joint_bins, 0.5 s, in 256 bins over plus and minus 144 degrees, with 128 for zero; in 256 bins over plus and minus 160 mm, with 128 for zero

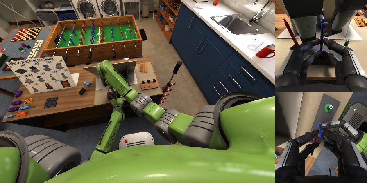R joints -36 25 32 48 130 134 -40, 516 117 887, 0 0 -100, -90 -43 0, 14, tips 19 -15 147, 18 15 147, -18 15 147, -18 -14 147. L joints -28 -30 20 94 108 36 -30, 511 103 831, 94 2 -33, 2 -100 0, 4, tips 19 11 146, 18 -9 146, -18 -5 146, -18 8 146. Torso joints 718. Base. Camera 98 -10 1548, 49 -8 -87, -16 -99 0

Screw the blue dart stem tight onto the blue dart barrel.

129 120 141 121 130 125 74 29 128 128 128 128 128 128 128 128 128 128 128 128 128 129 126 129 128 128 128 0 128 128 128 128 128 128 128 128 128 128 128 128 129 128 128 128
